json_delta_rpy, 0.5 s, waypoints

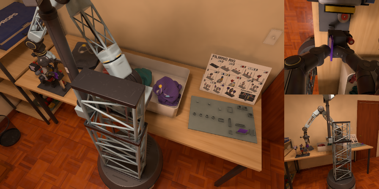R 134 610 235, 6 0 -100, 100 -2 6, 2, tips 0 -14 175, 30 99 175, 0 11 178, -30 99 175. Base. Camera -507 -310 1181, 57 22 -79, 36 -93 0

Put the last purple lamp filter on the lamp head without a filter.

{"arm": {"position": {"x": 0.0, "y": 0.4, "z": -0.5}, "grip": 0.12, "thumb": {"thumb_x": 0.0, "thumb_y": -7.2, "thumb_z": 0.1}, "index": {"index_x": 0.0, "index_y": 23.3, "index_z": -15.7}, "middle": {"middle_x": 0.0, "middle_y": 9.0, "middle_z": 0.0}, "ring": {"ring_x": 0.0, "ring_y": 22.1, "ring_z": -14.3}}, "base": {"forward": -0.1, "left": 0.1, "turn_left": 0.1}}
